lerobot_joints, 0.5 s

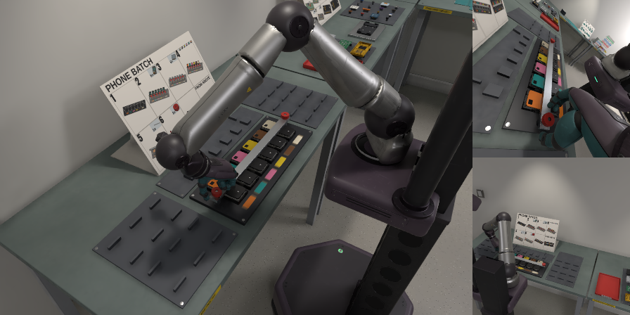R joints -32 50 27 81 151 -92 -5, 385 295 45, -1 0 -100, -31 -95 1, 51, tips 15 14 124, 24 79 125, 6 80 125, -10 40 66, -21 39 59. Torso joints 681. Camera 5 819 737, 39 -64 -67, -85 -52 0
{"j1.pos": -32.4, "j2.pos": 50.5, "j3.pos": 27.3, "j4.pos": 80.5, "j5.pos": 151.2, "j6.pos": -92.2, "j7.pos": -5.2, "grip.pos": 53, "thumb_x.pos": 14.8, "thumb_y.pos": 13.6, "thumb_z.pos": 124.4, "index_x.pos": 23.6, "index_y.pos": 78.7, "index_z.pos": 125.4, "middle_x.pos": 6.3, "middle_y.pos": 79.7, "middle_z.pos": 125.4, "ring_x.pos": -9.5, "ring_y.pos": 40.2, "ring_z.pos": 65.8, "little_x.pos": -20.9, "little_y.pos": 39.5, "little_z.pos": 59.4, "t1.pos": 680.8}

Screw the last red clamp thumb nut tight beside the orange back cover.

{"j1.pos": -33.3, "j2.pos": 44.8, "j3.pos": 31.2, "j4.pos": 92.6, "j5.pos": 132.6, "j6.pos": -83.4, "j7.pos": -25.5, "grip.pos": 53, "thumb_x.pos": 14.8, "thumb_y.pos": 13.8, "thumb_z.pos": 124.4, "index_x.pos": 24.1, "index_y.pos": 79.3, "index_z.pos": 125.4, "middle_x.pos": 6.2, "middle_y.pos": 80.5, "middle_z.pos": 125.1, "ring_x.pos": -9.6, "ring_y.pos": 40.0, "ring_z.pos": 65.0, "little_x.pos": -20.7, "little_y.pos": 39.5, "little_z.pos": 59.6, "t1.pos": 680.7}
